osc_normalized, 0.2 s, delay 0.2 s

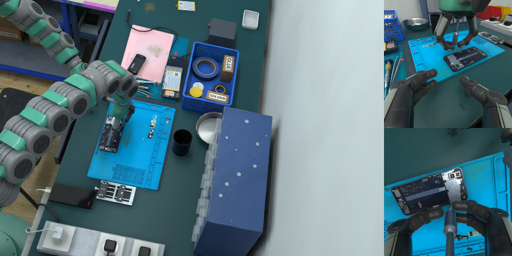R 665 158 40, -1 0 -100, 63 78 -1, 13, tips 0 -16 129, 12 15 130, -12 15 130. L 611 280 51, 47 -72 -51, -84 -54 0, 40, tips 0 29 145, 12 -28 146, -12 -28 147. Camera 455 -762 1531, 26 48 -84, 95 -29 13

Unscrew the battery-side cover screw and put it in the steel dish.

[-0.007, 0.007, 0.001, 0.001, 0.000, -0.440, 0.79, 0.000, 0.000, 0.000, 0.000, 0.000, 0.000, 0.000, 0.000, 0.000, 0.000, 0.000, 0.000, 0.000, 0.000, 0.000, 0.37, 0.000, 0.000, 0.000, 0.000, 0.000, 0.000, 0.000, 0.000, 0.000]
